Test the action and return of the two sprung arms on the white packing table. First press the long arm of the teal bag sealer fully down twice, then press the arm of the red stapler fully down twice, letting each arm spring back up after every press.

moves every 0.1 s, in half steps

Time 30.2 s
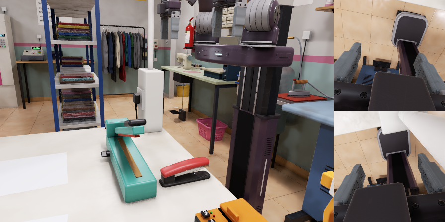C516 R501495492500600500463500593094e533399541 L543493432500600500464500593094e579392472

R501498502 L501498502
L498498501
L495500499500500500492
L487502494498500501500
L478502487498500501490
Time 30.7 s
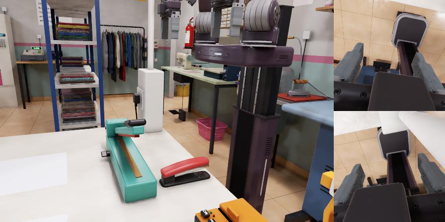C516 R502495492500600500464500593094e533399541 L541493430500600500464500593076e578393471

L471506482498500501500
L465510476496500500488
L458516472496500500500
L450522467495500503487
L446526464495500503500
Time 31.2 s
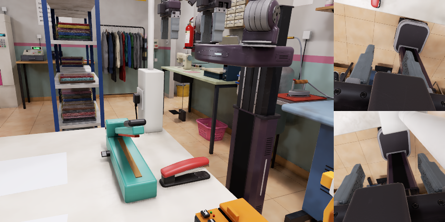C516 R501495492500600500464500593094e533399541 L529498422499600497464503593051e569395462

L442528465495500503485
L439532464494500501500
L438536462494500501485
L436542459493500504500
L437546456493500504487
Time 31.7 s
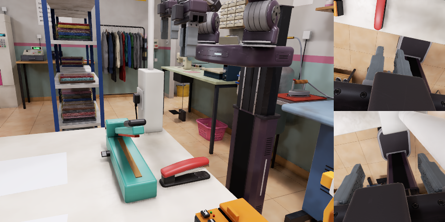C516 R501495492500600500464500593094e533399541 L512509410499600492463507593007e553404451

L436548459493500504500
L435550461493500504494
L437554460493500504500
L438554462492500502500
L442552465
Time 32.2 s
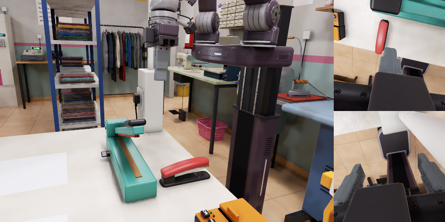C516 R501495492500600500464500593094e533399541 L496522400498599488463511592000e538420441

L446550464493500504500
L452546466
L458540472
L463534477
L468530482
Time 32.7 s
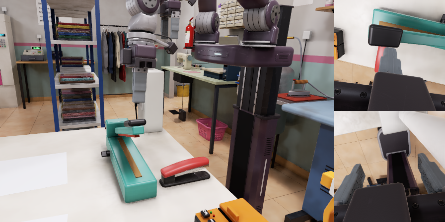C516 R501495492500600500464500593094e533399541 L482536390497599485463512592000e529436434

L476522486
L484512493
L492504498
L498500501
hold
hold
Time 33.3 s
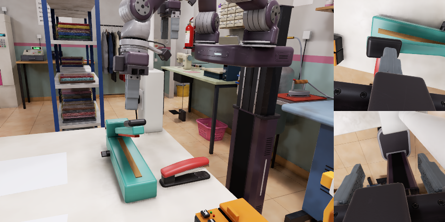C516 R501495492500600500464500593094e533399541 L479539388496599485463513592000e526443433

hold
hold
L502496503
L503494505
hold
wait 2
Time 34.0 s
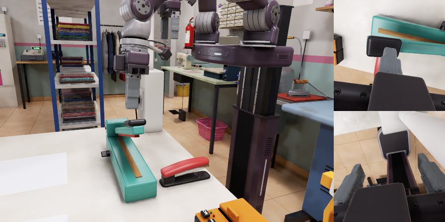C516 R501495492500600500464500593094e533399541 L479538389496599485463513592000e526442433

L501500502
L502504499
L505510497
L506514494
L507520491
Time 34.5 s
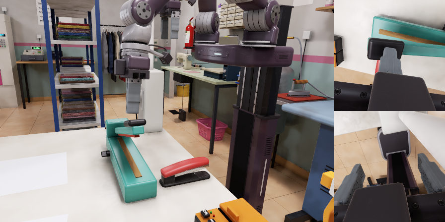C516 R501495492500600500464500593094e533399541 L480542387496599485463513592000e526444432

L508526490
L507530489
L506534490
L506536490
L506540490
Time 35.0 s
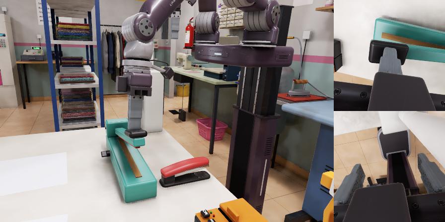C516 R502495492500600500464500593094e533399541 L481551383496599485463513592000e526451429

L507542491
L506540494
L504540495
L502538496
L502536496
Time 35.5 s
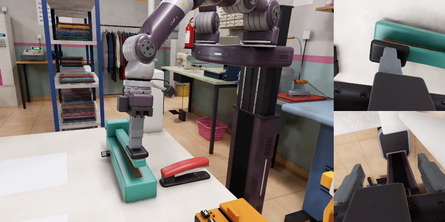C516 R502495492500600500464500593094e533399541 L482562381497599485463513592000e525461426

L502534499
L502530499
L500524500
L501518502
L501520502
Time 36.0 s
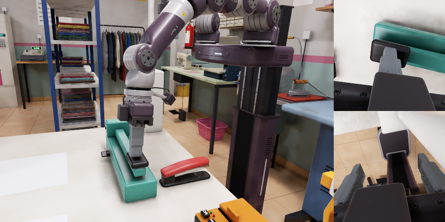C516 R502494493500600500464500593094e533399540 L482566380496599484463513592000e525467426

L501522502
hold
hold
L501524502
L501526502
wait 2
L501520502
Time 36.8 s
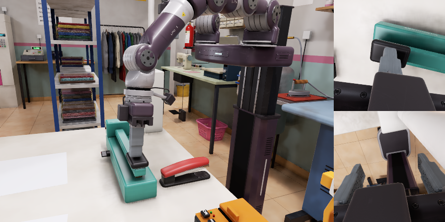C516 R502494493500600500464500593094e533399540 L482566380497599484463513592000e525468426

L502512503
L500496504
L500476507
L499454510
R504498507 L496444514
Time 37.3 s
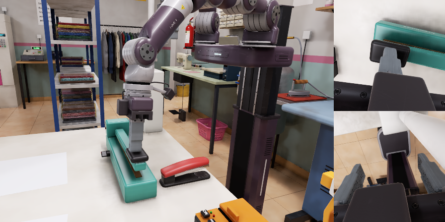C516 R501495492500600500464500593094e533399541 L482561381497599485463513592000e525462426

L497442515
L496444516
L496446516
L495446519
L496450521
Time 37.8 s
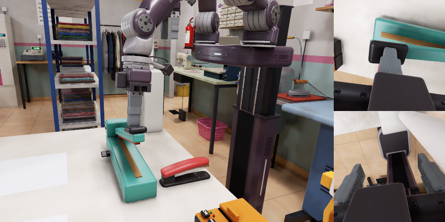C516 R501495492500600500464500593094e533399541 L481546385496599485463513592000e526448430

L496458521
L496470516
L497480511
L500490507
hold
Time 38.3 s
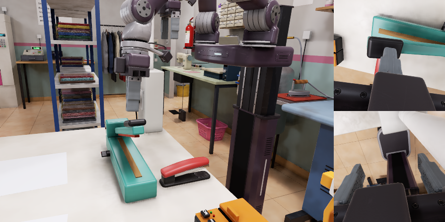C516 R501495492500600500464500593094e533399541 L480540388496599485463513592000e526443432

L502496503
hold
hold
L501500502
L502504499
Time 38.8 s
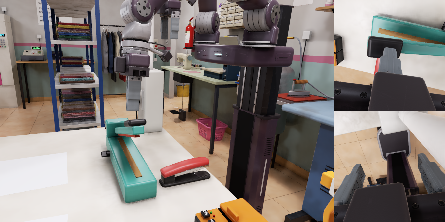C516 R501495492500600500464500593094e533399541 L480540388496599485463513592000e526443432

L504510495
L506516494
L505522492
L506524490
L506528490
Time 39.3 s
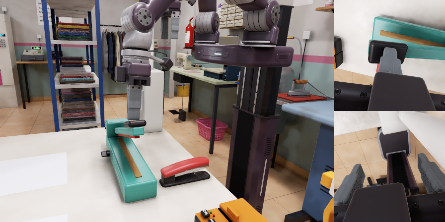C516 R501495492500600500464500593094e533399541 L480545386496599485463512592000e526447430

L506532490
L507536491
L507538491
L505540492
L503540494
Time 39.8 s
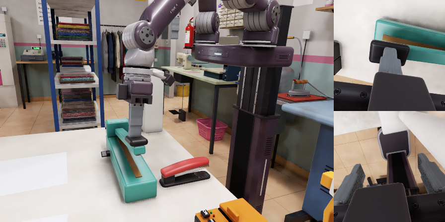C516 R501495492500600500464500593094e533399541 L482555382496599485463513592000e526456427

L502538496
L502538496
L502536499
L503532501
L503528501
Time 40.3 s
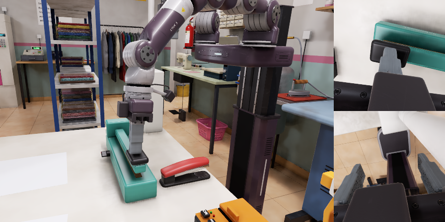C516 R502495492500600500464500593094e533399541 L482565380496599485463513592000e525465426

L504524502
L501498502500500500514
L501500502500500500505
hold
L502502503
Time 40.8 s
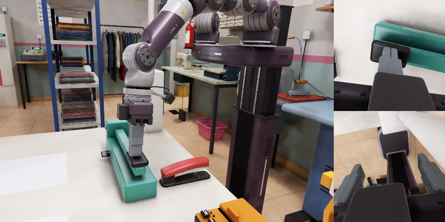C516 R501495492500600500464500593094e533399541 L482566380497599485463513592000e525466426

hold
hold
L502496503
L501486506
L500474507
L499462510
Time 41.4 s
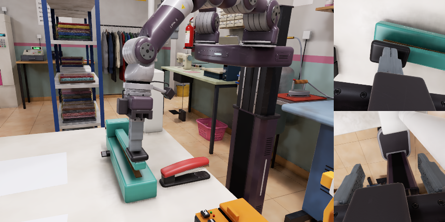C516 R501495492500600500464500593094e533399541 L482561381497599485463513592000e525463426

L495450512
L493444516
L491440517
L493442520
L494446522
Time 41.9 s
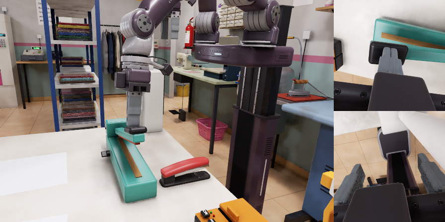C516 R501495492500600500464500593094e533399541 L480546385497599485463513592000e526450429

L494454522
L496464521
L497474515
L499484510
hold
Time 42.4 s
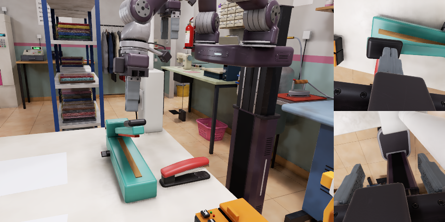C516 R501495492500600500464500593094e533399541 L479540388496599485463513592000e526444433

hold
L510496506
L524496509
L540496513502500499500
L554496517
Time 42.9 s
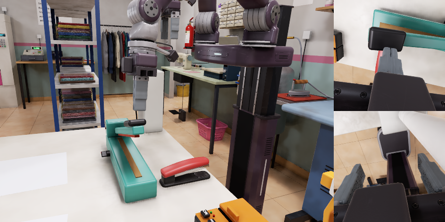C516 R501495492500600500464500593094e533399541 L485540390497599485463512592000e528440433

L568498518504500500500
L577502520506500499500
L579508520505500497500
L579516520505500497500
L577524520506500499500
